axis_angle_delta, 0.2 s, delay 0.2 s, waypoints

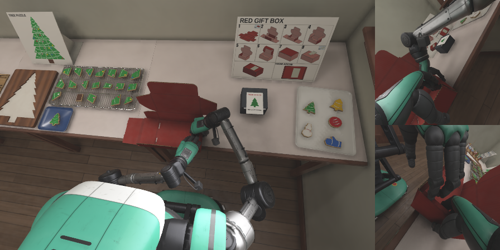R 467 -122 822, 0 -10 -100, -7 99 -10, 12, tips 15 37 123, 21 65 125, 4 64 124, -12 62 121, -28 65 110. L 366 -96 890, 26 9 -96, -88 43 -20, 80, tips 15 1 124, 21 -94 125, 4 -95 125, -12 -95 122, -28 -96 107. Base. Camera 149 -210 1764, 36 16 -92, 13 -98 -12

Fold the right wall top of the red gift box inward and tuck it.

right position: 0.1 0.0 0.0; rotation: -0.15 0.58 -0.80 0.1; gripper: 0.0; thumb: 0.5 3.6 -2.0; index: 0.0 -2.1 -0.8; middle: 0.1 -1.2 -0.5; ring: 0.1 -0.7 -0.2; little: 0.0 -0.2 0.0
left position: -0.1 0.2 -0.9; rotation: 0.53 0.85 0.01 2.1; gripper: 6.6; thumb: 0.0 0.1 0.0; index: 0.2 1.0 0.1; middle: 0.0 0.0 0.0; ring: 0.0 0.0 0.0; little: 0.0 -0.1 -0.1
base: 0.0 0.0 0.0
